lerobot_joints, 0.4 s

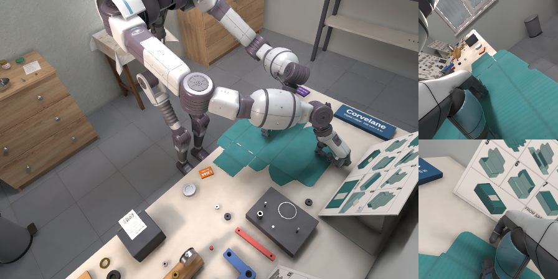R joints 92 9 -92 51 53 -56 57, 930 37 1, -9 0 -100, 100 -3 -9, 21, tips 24 29 133, 25 86 134, 8 54 93. L joints 50 26 -35 97 68 -82 -54, 651 52 20, 8 -2 -100, 3 100 -2, 112, tips 20 9 153, 30 -124 154, 6 -122 154. Torso joints 512. Base. Camera 1032 -675 907, -49 41 -77, 73 67 -10
{"right_j1.pos": 91.9, "right_j2.pos": 8.9, "right_j3.pos": -92.5, "right_j4.pos": 50.9, "right_j5.pos": 53.4, "right_j6.pos": -55.6, "right_j7.pos": 56.8, "right_grip.pos": 17, "right_thumb_x.pos": 24.2, "right_thumb_y.pos": 29.2, "right_thumb_z.pos": 132.9, "right_index_x.pos": 25.4, "right_index_y.pos": 86.4, "right_index_z.pos": 134.4, "right_middle_x.pos": 8.4, "right_middle_y.pos": 54.3, "right_middle_z.pos": 93.2, "left_j1.pos": 50.3, "left_j2.pos": 26.3, "left_j3.pos": -34.5, "left_j4.pos": 97.3, "left_j5.pos": 68.3, "left_j6.pos": -82.3, "left_j7.pos": -54.3, "left_grip.pos": 94, "left_thumb_x.pos": 20.3, "left_thumb_y.pos": 9.3, "left_thumb_z.pos": 153.1, "left_index_x.pos": 30.0, "left_index_y.pos": -124.2, "left_index_z.pos": 154.3, "left_middle_x.pos": 5.5, "left_middle_y.pos": -122.3, "left_middle_z.pos": 153.7, "t1.pos": 512.1, "forward.pos": 0.0, "left.pos": 0.0, "turn_left.pos": 0.0}

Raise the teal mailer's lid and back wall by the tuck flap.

{"right_j1.pos": 92.1, "right_j2.pos": 9.8, "right_j3.pos": -92.4, "right_j4.pos": 53.2, "right_j5.pos": 53.4, "right_j6.pos": -57.3, "right_j7.pos": 57.6, "right_grip.pos": 18, "right_thumb_x.pos": 24.2, "right_thumb_y.pos": 29.3, "right_thumb_z.pos": 132.7, "right_index_x.pos": 25.1, "right_index_y.pos": 87.1, "right_index_z.pos": 135.1, "right_middle_x.pos": 8.4, "right_middle_y.pos": 53.6, "right_middle_z.pos": 92.9, "left_j1.pos": 50.5, "left_j2.pos": 26.1, "left_j3.pos": -35.3, "left_j4.pos": 96.1, "left_j5.pos": 67.5, "left_j6.pos": -82.5, "left_j7.pos": -54.6, "left_grip.pos": 95, "left_thumb_x.pos": 22.6, "left_thumb_y.pos": 6.9, "left_thumb_z.pos": 153.2, "left_index_x.pos": 30.1, "left_index_y.pos": -123.7, "left_index_z.pos": 154.4, "left_middle_x.pos": 6.1, "left_middle_y.pos": -127.9, "left_middle_z.pos": 155.8, "t1.pos": 510.6, "forward.pos": -0.1, "left.pos": 0.0, "turn_left.pos": 0.0}
